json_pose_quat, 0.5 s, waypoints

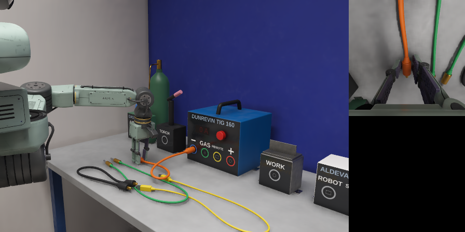R 718 198 21, 1 13 -99, -100 5 0, 28. Base. Camera 23 -722 450, 67 70 -22, 72 -69 0
{"arm": {"position": [0.718, 0.198, 0.021], "rotation": [0.047, -0.689, 0.722, 0.045], "gripper": 0.028}, "base": [0.000, 0.000, 0.000]}

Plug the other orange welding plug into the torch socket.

{"arm": {"gripper": 0.000}}
